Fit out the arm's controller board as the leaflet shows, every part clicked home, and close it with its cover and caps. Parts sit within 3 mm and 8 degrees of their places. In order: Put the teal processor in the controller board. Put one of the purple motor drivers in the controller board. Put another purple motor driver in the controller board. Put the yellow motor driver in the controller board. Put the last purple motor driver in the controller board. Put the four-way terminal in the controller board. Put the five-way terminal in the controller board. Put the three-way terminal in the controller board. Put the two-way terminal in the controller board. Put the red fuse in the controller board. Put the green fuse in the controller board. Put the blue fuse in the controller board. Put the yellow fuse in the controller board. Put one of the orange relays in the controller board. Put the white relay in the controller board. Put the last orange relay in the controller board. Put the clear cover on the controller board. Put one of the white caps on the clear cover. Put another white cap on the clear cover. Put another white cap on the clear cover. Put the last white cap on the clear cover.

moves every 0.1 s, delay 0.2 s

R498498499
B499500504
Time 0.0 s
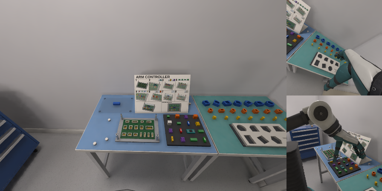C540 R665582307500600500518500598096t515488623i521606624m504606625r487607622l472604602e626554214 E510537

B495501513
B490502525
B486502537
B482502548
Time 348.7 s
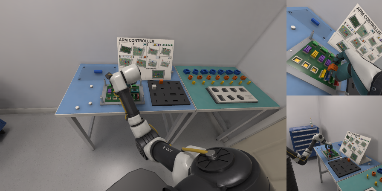C546 R487622375500600502490498600014t514532624i523561625m506561625r490543556l478542551e516620291 E464540

R487506493
R493509495
R497510497
R499509497
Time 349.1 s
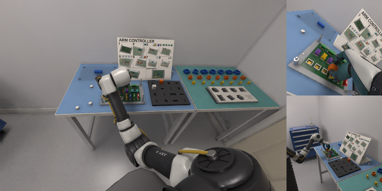C546 R478623371500600502490498600014t514532624i523561625m506561625r490543556l478542551e507620286 E464540

R500506498
R501503498
R501501499
R500499499
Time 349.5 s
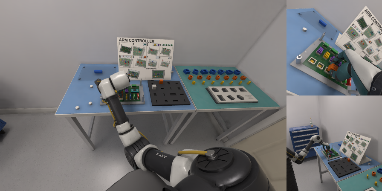C546 R477627371500600502490498600014t514532624i523561625m506561625r490543556l478542551e507621283 E464540

hold
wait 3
R500499500
hold
hold
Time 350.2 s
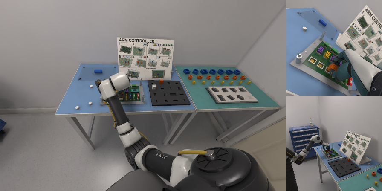C546 R478628371500600502490498600014t514532624i523561625m506561625r490543556l478542551e507622283 E464540

hold
hold
R500500498501501501500
R499502498502501502500
R499503498
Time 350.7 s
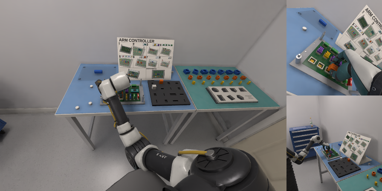C546 R478628371499600502491498600014t514532624i523561625m506561625r490543556l478542551e508622283 E464540

R499501498501501501500
hold
R500498499500500500500
hold
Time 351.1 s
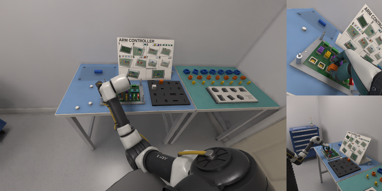C546 R477630371498600504492496600014t514532624i523561625m506561625r490543556l478542551e508623282 E464540

hold
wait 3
Ri499485494
R500500499t503531487i499484493m499484493
R500503498
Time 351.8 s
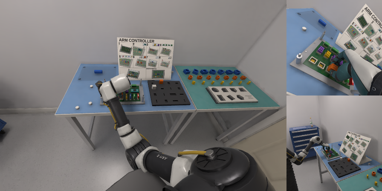C546 R477630371498600504492496600014t514532624i523561625m506561625r490543556l478542551e508623282 E464540

R499506498i497486494
R499506499
R500507499500500500500
R500508499
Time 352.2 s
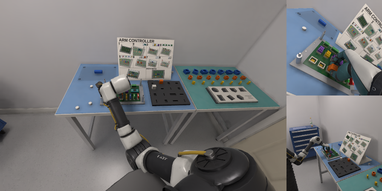C546 R477631371498600504492495600014t513532624i525560625m506561625r490543556l478542551e508623281 E464540

R500508499
R500509499
hold
Rt506533485i497486494m499484492
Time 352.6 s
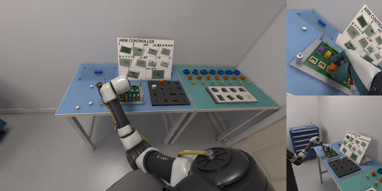C546 R477631372497600505492495600014t513532624i524560625m506561625r490543556l478542551e509623282 E464540

hold
hold
hold
R500505499
R500506499
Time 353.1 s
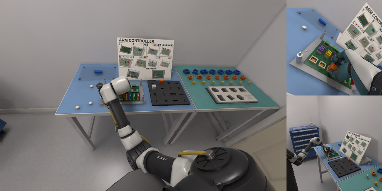C546 R477632371497600504492495600014t514532624i523561625m505561625r490543556l478542551e509623281 E464540

R500507499t504532486i498485495m501485493
hold
R500508499
hold
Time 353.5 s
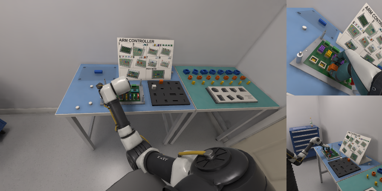C546 R477632371497600505492495600014t514532624i523561625m505561625r490543556l478542551e509624281 E464540

hold
R499506499
R499504499
R499502499
R499501499
R499500499
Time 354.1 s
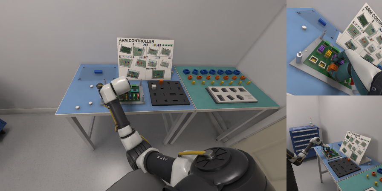C546 R477632371497600505492495600014t514532624i523561625m507561625r490543556l478542551e509623281 E464540

R499499499
hold
Rt502532486
hold
hold
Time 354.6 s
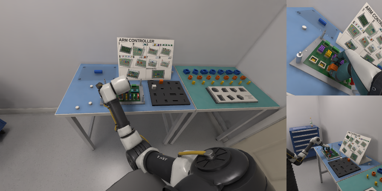C546 R477632371498600504492496600014t514532624i523561625m507561625r490543556l478542551e509623281 E464540

R500498499
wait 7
Rt501523491i499489496m499489495
Rt500507498i500497499m500497499
Rt500499500i500501500m500501500
Rt500497500i499503500m500503500
Rt500495500i499505500m500505500
Rt500493500i500508500m500508500r500499502l500499501
Rt501495500i501505500m499505500r500498506l500498505
Rt501498500r500498504l500499504
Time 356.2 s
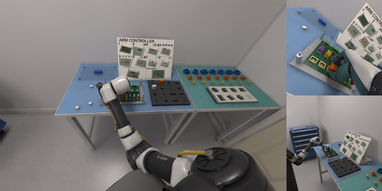C546 R477632371497600504492496600021t514528624i523564625m507564625r490543556l478542551e509623281 E464540

Rr500499507l501499506
Rr500499505
Rr500499505l501499504
Rr500500502
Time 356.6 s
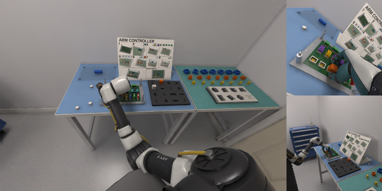C546 R477632371497600504492496600031t515524624i524569625m506569625r490541561l478540555e509623281 E464540

hold
hold
R500497498
R499496498
R499491498
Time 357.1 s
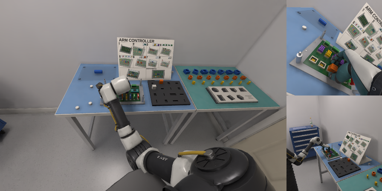C546 R477632371498600504492496600030t515524624i524569625m506569625r490540566l479539559e509623281 E464540

R500484499
R503479500
R506477502
R513481506
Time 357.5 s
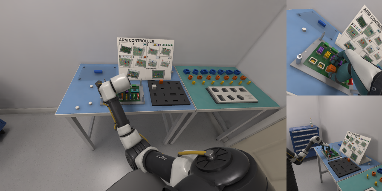C546 R477628370497600504492496600030t515524624i524569625m506569625r490540566l479539559e508622281 E464540

R523487510499500499500
R530494513
R532497515499500499500
R533499515498500499500
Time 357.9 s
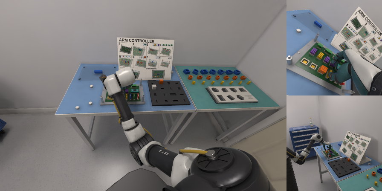C546 R484622374498600503492496600030t515524624i524569625m506569625r490540566l479539559e511621287 E464540

R533498514
R534498513499500499500
R534497513499500499500
R534497514
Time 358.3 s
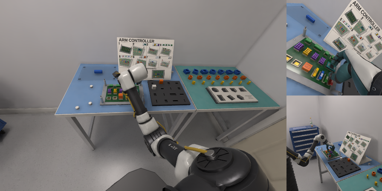C546 R498622380499600501492499600030t515524624i524569625m506569625r490540566l479539559e526620295 E464540

R535498515
R535500515
R534500515500500500500
R533500516
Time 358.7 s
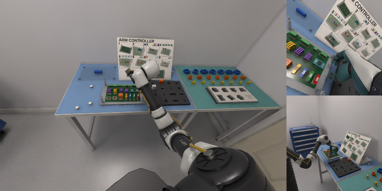C547 R512622386500600500492500600030t515524624i524569625m506569625r490540566l479539559e543617301 E464540

R532501518
R529501518
R524501517
R518502513
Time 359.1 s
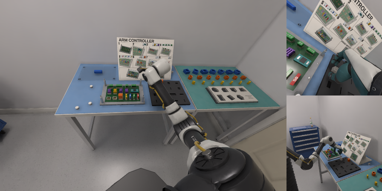C547 R526623393500600500492500600030t515524624i524569625m506569625r490540566l479539559e559611304 E464540

R513504509
R508506504
R503505501
R500503499
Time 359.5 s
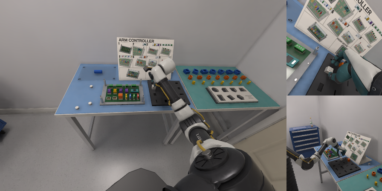C547 R533625398500600500492500600030t515524624i524569625m506569625r490540566l479539559e565607306 E464540

hold
hold
hold
R500500498
R499502498
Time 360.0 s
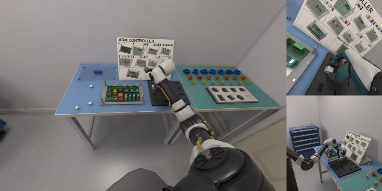C547 R533627399500600500492500600030t515524624i524569625m506569625r490540566l479539559e566608305 E464540

R499505499
R500506499499500499500
R500507498
R500507498500500500500
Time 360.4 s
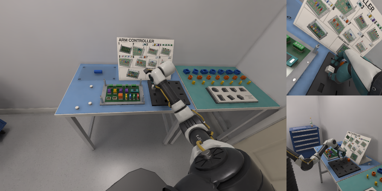C547 R533629399500600500492500600030t515524624i524569625m506569625r490540566l479539559e565608305 E464540

R500508498
R500507498
R499504499
R499502499
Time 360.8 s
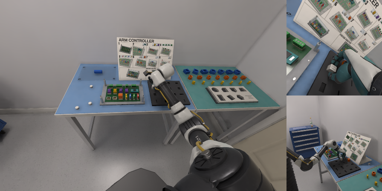C547 R533633398500600499492501600030t515524624i524569625m506569625r490540566l479539559e565609304 E464540

hold
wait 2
Rt500504500i500495500m500495500
hold
Rt500504500i500495500m500495500
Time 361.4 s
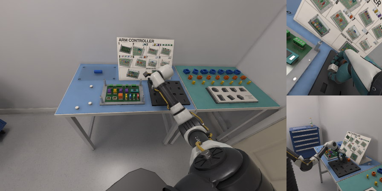C547 R533634398500600499492501600030t515524624i524569625m506569625r490540566l479539559e565610303 E464540

Rt500504500i500495500m500495500
Ri500495500m500495500
Rt500504500i500495500m500495500
Rt500504499i499498499m500498499
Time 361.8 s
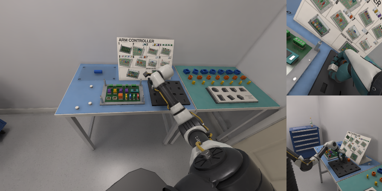C547 R533634398500600499492501600020t515529624i524563625m506563625r490540566l479539559e565610303 E464540

R500498499t501517495i499493497m500493496r500500498l500500498
Rt503527490i498488495m499488494r500500497
Rt503530487i498486494m499486493l501500497
Rt503530488i497485495r500500497
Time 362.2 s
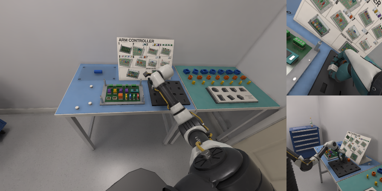C547 R533634398500600499492501600016t515530624i524561625m506561625r490540565l479539559e565610303 E464540

Rt503529488m500486493r500500497l501501497
R500497499
R500495499r500500497l500500498
R500493499i498485494l500500498
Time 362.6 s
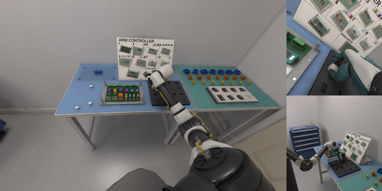C547 R533634398500600499492501600014t515531624i523561625m506561625r490540562l479539556e565610303 E464540

R499493499
R499493499r500501498l500501498
R499493499
R500493498
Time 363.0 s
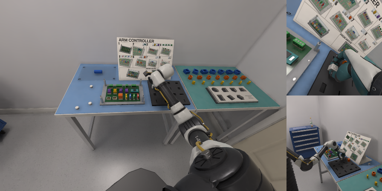C547 R533633398500600499492501600014t515531624i524560625m507561625r490540559l479540553e565610303 E464540

R500493498r500501499l500501499
R500491498
R499486498
R499480498r500501499
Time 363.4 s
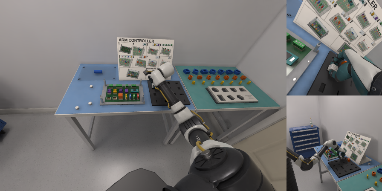C547 R533631398500600499492501600014t515531624i524560625m507561625r490541557l479541552e565609304 E464540

R498476498
R492478495
R482485490
R473492486
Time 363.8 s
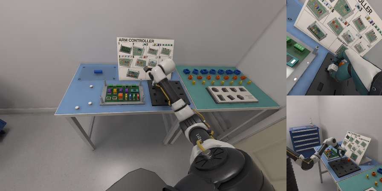C547 R533624398500600499492501600014t515531624i524560625m507561625r490542556l478541551e565607306 E464540

R467495485
R465497484
R465498484
R464498484
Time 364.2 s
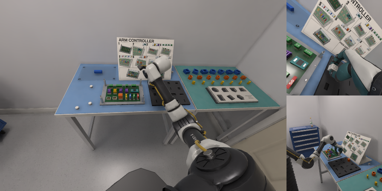C547 R523621394500600499492501600014t515531624i524560625m507561625r490542556l478541551e556611306 E464540

R464497484
R464497484
R464498483
R463499482500500501500
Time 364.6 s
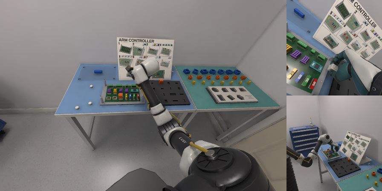C547 R509620388500600500492501600014t515531624i524560625m507561625r490542556l478541551e539616303 E464540

R463499482
R463498483
R464498483
R464498483
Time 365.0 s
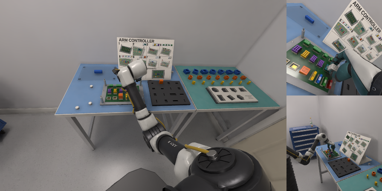C546 R494620381499600500492500600014t515531624i524560625m507561625r490542556l478541551e522618298 E464540

R464498484
R465498484
R467499483t504529488
R473503486
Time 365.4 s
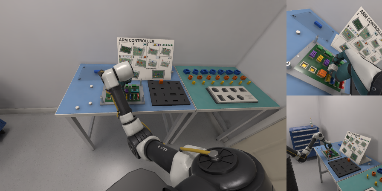C546 R479620375499600500492500600014t515531624i524560625m507561625r490542556l478541551e507617291 E464540

R482510491
R491515495
R497517498
R500514499
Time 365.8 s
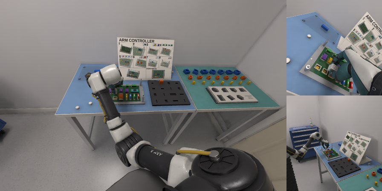C546 R468622371500600500492500600014t515531624i524560625m507561625r490542556l478541551e498616285 E464540

R501509499
R501504498
hold
R500499499
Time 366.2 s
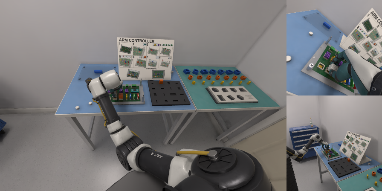C546 R467628370499600499492500600014t515531624i524560625m507561625r490542556l478541551e499618283 E464540

hold
hold
hold
R501499498501500500500
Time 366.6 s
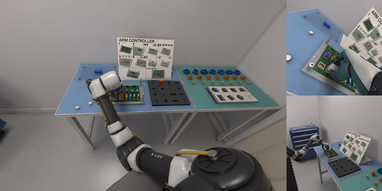C546 R468629370499600499492501600014t515531624i524560625m507561625r490542556l478541551e500618282 E464540

R501500498501501501500
hold
hold
R500499499
hold
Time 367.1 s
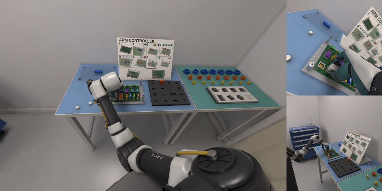C546 R468630370499600500493500600014t515531624i524560625m507561625r490542556l478541551e500618282 E464540

R500500499
hold
R499500499
hold
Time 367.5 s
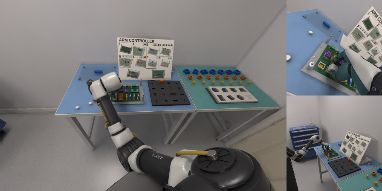C546 R468630370498600500493500600014t516531624i524560625m507560625r490542556l478541551e500619282 E464540

R499501499
R500501499
R500501499
R500498499
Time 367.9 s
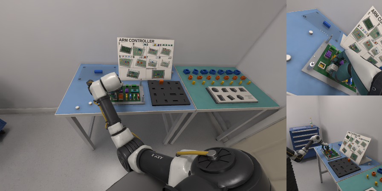C546 R468631370498600500493500600014t516531624i524560625m507560625r490542556l478541551e500619282 E464540

Rt505529487m498486494
hold
hold
hold
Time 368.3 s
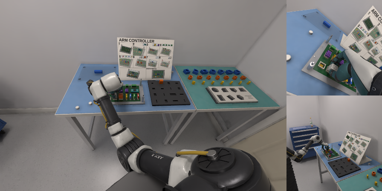C546 R468631370499600500493500600014t516531624i524560625m507560625r490542556l478541551e500619282 E464540

hold
R500499499t504531487i497484494
R500502498501499500500
R501505498
R501506498
